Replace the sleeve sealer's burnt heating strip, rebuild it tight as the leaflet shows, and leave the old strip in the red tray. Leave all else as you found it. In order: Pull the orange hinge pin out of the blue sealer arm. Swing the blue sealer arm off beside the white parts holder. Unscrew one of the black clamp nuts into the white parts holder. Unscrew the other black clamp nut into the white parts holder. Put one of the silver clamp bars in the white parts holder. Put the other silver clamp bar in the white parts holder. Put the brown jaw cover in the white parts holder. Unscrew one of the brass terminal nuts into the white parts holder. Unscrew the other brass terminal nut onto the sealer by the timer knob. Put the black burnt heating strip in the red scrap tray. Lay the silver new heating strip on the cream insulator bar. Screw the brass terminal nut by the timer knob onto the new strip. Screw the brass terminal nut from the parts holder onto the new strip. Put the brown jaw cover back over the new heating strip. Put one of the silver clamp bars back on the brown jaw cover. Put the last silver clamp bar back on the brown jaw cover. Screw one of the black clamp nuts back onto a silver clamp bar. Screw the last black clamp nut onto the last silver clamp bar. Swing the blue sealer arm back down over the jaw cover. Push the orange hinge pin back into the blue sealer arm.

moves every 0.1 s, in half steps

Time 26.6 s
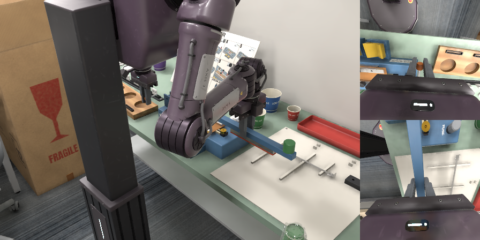C531 R545663485499600500577500564022e494607410 L459671562500600500436500577017e401556583

R533520438
R531526438
R529530439
R529530439
R529530439
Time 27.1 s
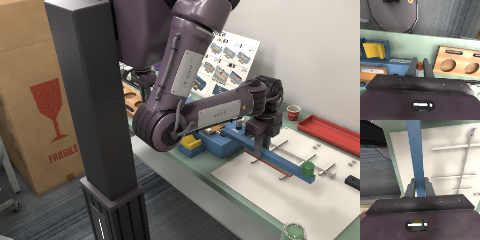C531 R553670469499600500577500564022e483604414 L459671562500600500436500577017e401556583

R517534440
R503536443
R487532450
R474526462e486484473
R478524475
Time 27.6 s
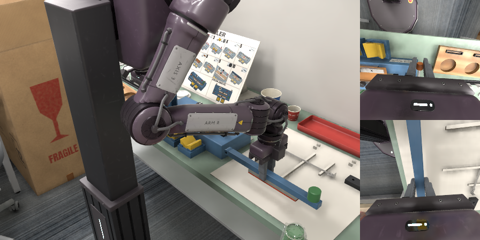C531 R553680456500600500577500564022e477601414 L459671562500600500436500577017e401556583

R487526485
R494522495
R499514498
hold
hold
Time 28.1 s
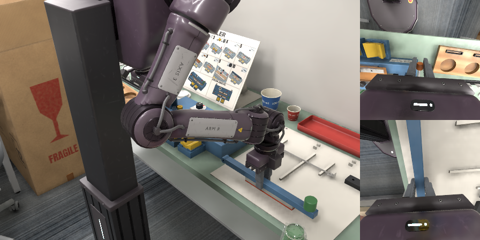C531 R551685454500600500577500564022e478600412 L459671562500600500436500577017e401556583

R499498498
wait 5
R499498498
hold
hold
hold
R499502498
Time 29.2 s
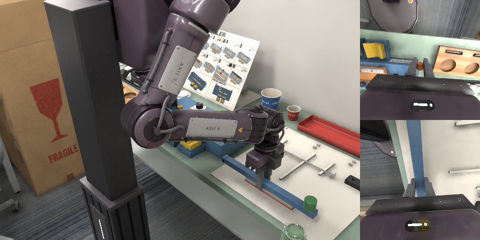C531 R551685454500600500577500564022e478600412 L459671562500600500436500577017e401556583

R499504496
R501504496
R499504498
R500504500
R501504498
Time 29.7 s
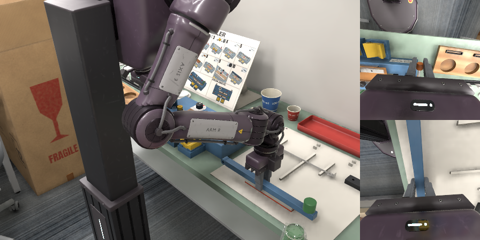C531 R551687454499600500577501564022e479601411 L459671562500600500436500577017e401556583

R501504498
R501504498
R499504498
R499504498
R499504498
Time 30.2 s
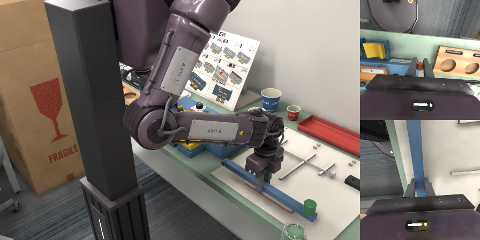C531 R551688454499600500577500564022e480601411 L459671562500600500436500577017e401556583

R501506498
R501506498
R501504498
R499504498
R499504498
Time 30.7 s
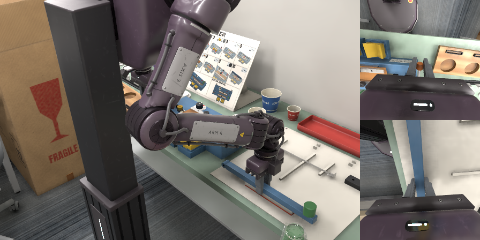C531 R552690454499600500577501564022e481602411 L459671562500600500436500577017e401556583

R499504498
R499498498
R499496496
hold
hold
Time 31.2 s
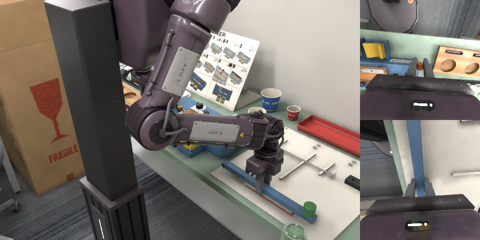C531 R552690454499600500577501564022e480601411 L459671562500600500436500577017e401556583

hold
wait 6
R501500498500500500518
hold
hold
R499498498
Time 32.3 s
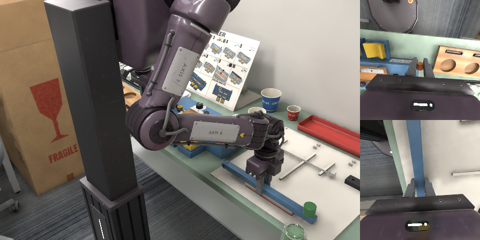C531 R552690454499600500577501564022e481602411 L459671562500600500436500577017e401556583

hold
hold
hold
hold
R499492498
R499482498
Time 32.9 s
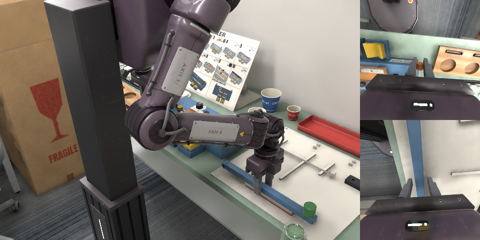C531 R552689454500600500577501564040e480601411 L459671562500600500436500577017e401556583

R499472498
R500464500
R502458506
R505454515
R507456536
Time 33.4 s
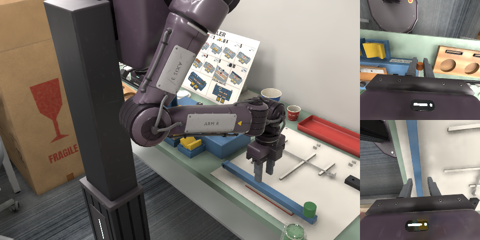C531 R552678457500600500577501564040e477600413 L459671562500600500436500577017e401556583

R510460553
R507464563
R496470564
R481476562
R468482560
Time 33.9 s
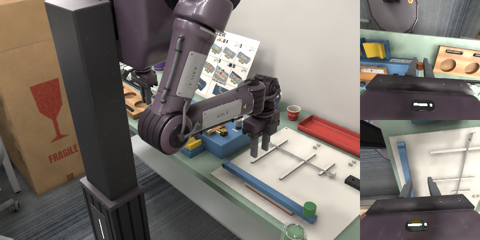C531 R550670475500600499577501564040e487605411 L459671562500600500436500577017e401556583

R461484556
R459484556
R459484556
R459484556
R457486557
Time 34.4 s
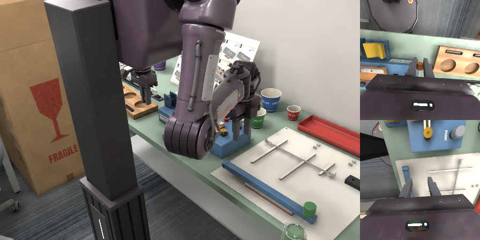C531 R539666491500600499577501564040e500608409 L459671562500600500436500577017e401556583

R455488558500500500503
R454492556
R454496554
R454498554
R452500554502500501494
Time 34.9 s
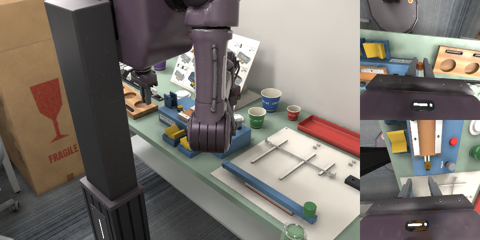C531 R527664506500600499577501564043e511612417 L459671562500600500436500577017e401556583

R452500554
R454498554500500500493
R454498554
R452500554
R451500552
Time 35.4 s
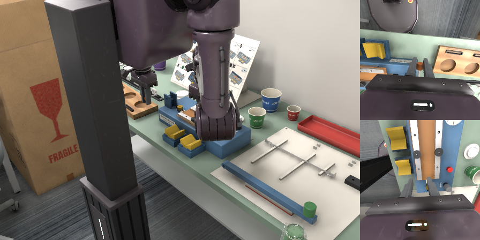C531 R513665523500600499577501564036e515614431 L459671562500600500436500577017e401556583

R453498552502500501500
R457500544
R466504533502500501503
R479514521
R492522507500500500500
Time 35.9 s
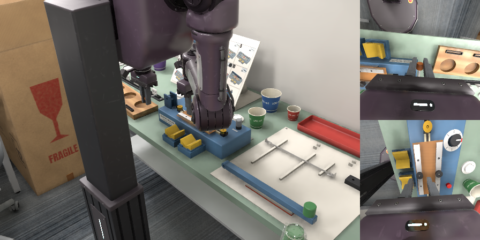C531 R504666533500600500577500564036e514614443 L459671562500600500436500577017e401556583

R498522499
R499516498500500500495
hold
hold
hold
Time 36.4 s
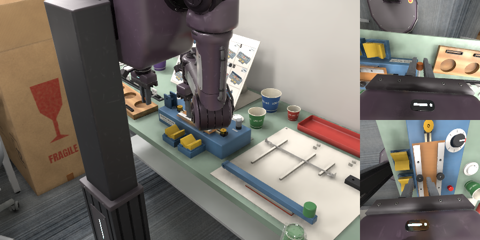C531 R504670533500600499577501564034e514614443 L459671562500600500436500577017e401556583

hold
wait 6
R499502496
R499506496502500499503
R501512496
R501516496500500500497
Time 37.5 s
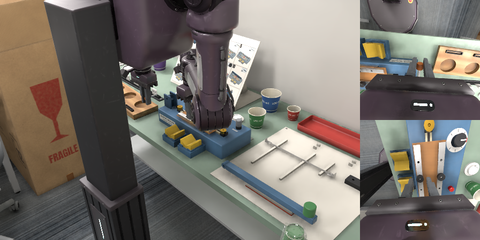C531 R504672533500600500577500564034e514614443 L459671562500600500436500577017e401556583

R499516498
R498514499
R499510498
R501506498
hold
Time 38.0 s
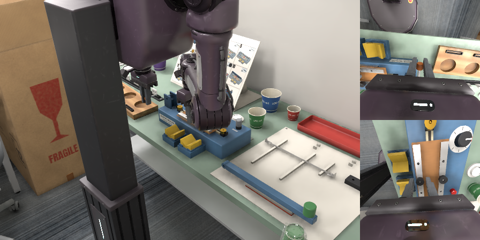C531 R504675533500600499577500564031e514614443 L459671562500600500436500577017e401556583

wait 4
R499498496500500500492
hold
hold
hold
R501500498500500500492
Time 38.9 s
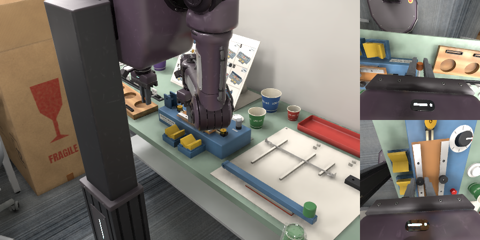C531 R504675533500600499577500564023e514614443 L459671562500600500436500577017e401556583

hold
hold
hold
R499500496500500500492
hold
hold
hold
R499498498
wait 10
R499498498500492500500
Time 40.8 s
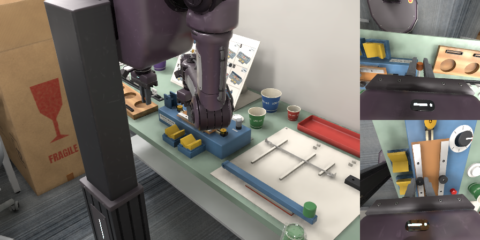C531 R504675533500600499577501564021e514614443 L459671562500600500436500577017e401556583

R499498498502480499500
R499498498502472501500
R499498498501470502500
R499498498500470500500
R499498496500470500500
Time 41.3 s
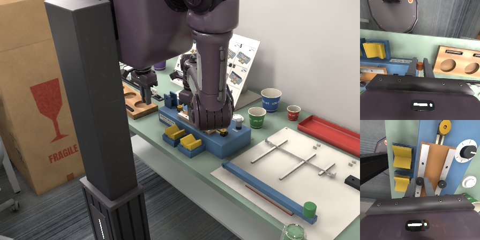C531 R504675533500600500557500582021e514614443 L459671562500600500436500577017e401556583

R499498496500470500500
R499498496500468500500
R499498496500468500500
R499498496500470500500
R499498496500470500500
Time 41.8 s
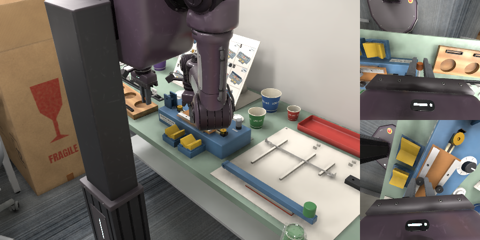C531 R504675533500600500531500595021e514614443 L459671562500600500436500577017e401556583

R499498498500470500500
R499498498500470500500
R499498498500470500500
R499498498500470500500
R499498498500470500500
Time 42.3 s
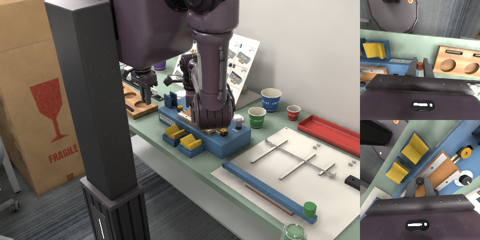C531 R504675533500600499502501600021e514614444 L459671562500600500436500577017e401556583

R499498498500470500500
R499498498500470500500
R499498498500478500500
R499498496500490500500
hold
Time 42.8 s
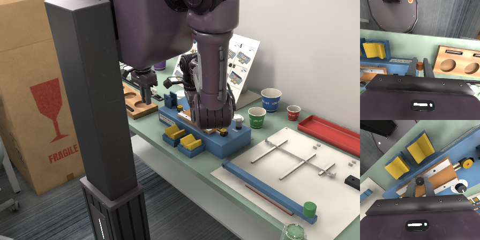C531 R504675533500600499483501599021e515614444 L459671562500600500436500577017e401556583

hold
R499498498500482500500
R499498498500452500500
R499498498500432500500
R499498498500424500500
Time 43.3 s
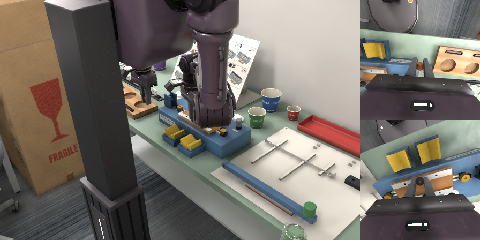C531 R504675533501600500454501589021e515614445 L459671562500600500436500577017e401556583

R499498498500424500500
R499498498501426502500
R499498496501426502500
R499498496500426500500
R499498496500424500500
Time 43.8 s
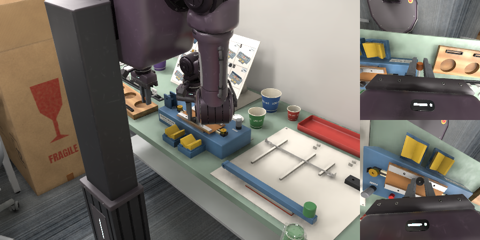C531 R504675533500600500406500535021e516614448 L459671562500600500436500577017e401556583

R499498496500424500500
R499498496500500500500 L499494496
hold
hold
hold
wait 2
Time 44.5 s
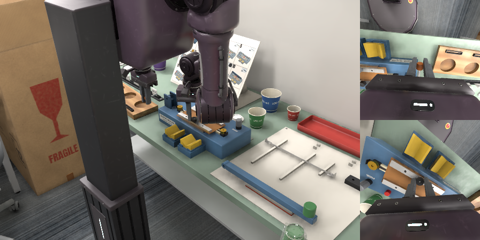C531 R504675533500600500402500521021e516613449 L459670562500600500436500577017e401556582

R499496496500480500500
R499494498500448500500
R499494498500428500500
R502496499500422500500
R502498499500422500500
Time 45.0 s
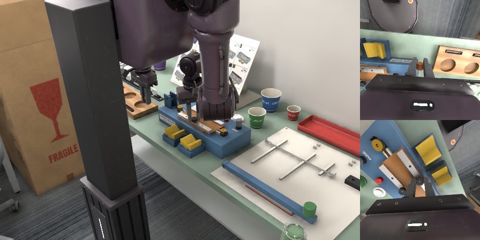C531 R504675533500600500404500472021e518613452 L459670562500600500436500577017e401556582

R502498499500424500500
R499498498500500500500 L501496498
hold
L499496498
hold
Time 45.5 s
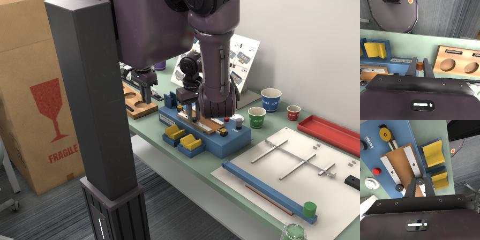C531 R504675533500600499409500458021e518612454 L459670562500600500436500577017e401555582

hold
R499498498500500500514 L499496498
R499498498500500500512
hold
hold
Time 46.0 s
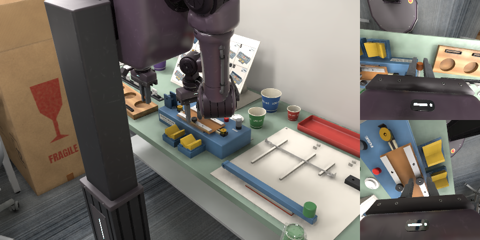C531 R504675534500600499409500458033e518612454 L459670562500600500436500577017e401555582

hold
R501500496
hold
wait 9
R499494498
R499492498
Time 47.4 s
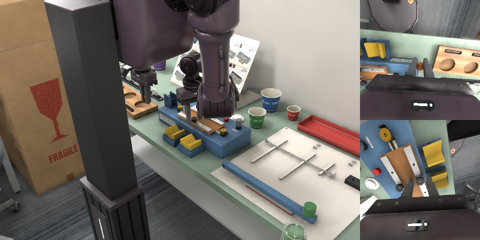C531 R504675534500600499409500458033e518612454 L459670562500600500436500577017e401555582

hold
hold
L501494498
R499496498
Re490504488
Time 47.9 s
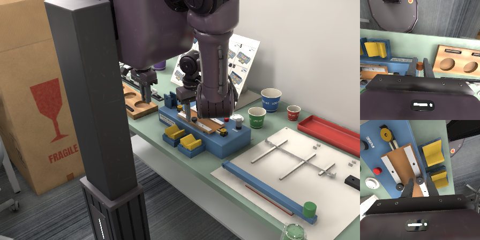C531 R504674534500600499409500458033e517612454 L459669563500600500436500577017e401555582

Re487506479 L499498496
R500498494e492504480
Re497502482
Re497502484
hold
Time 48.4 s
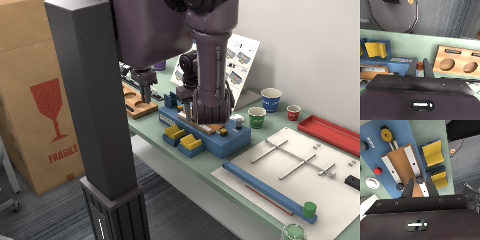C531 R504674534500600499409500458033e514614448 L459669562500600500436500577017e401555582

Re498502488
hold
hold
hold
R501500498500508500500
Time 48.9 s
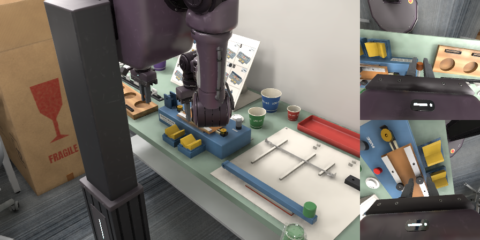C531 R504674534500600499409500458033e514614446 L459669562500600500436500577017e401555582

R501500498500530500500
R499498496500548500500
R499498496500554500500
R499498498502556499500
R499500498502556499500
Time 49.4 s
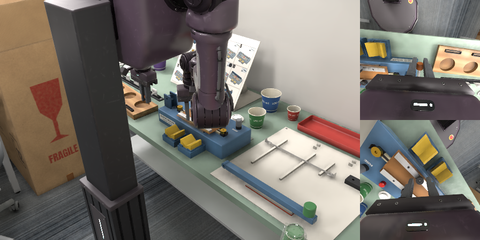C531 R504674533500600499400500498033e514614444 L459669562500600500436500577017e401555582

R499500496500554500500
R499498498500554500500
R499498498500554500500
R501498498500554500500
R501498496500554500500
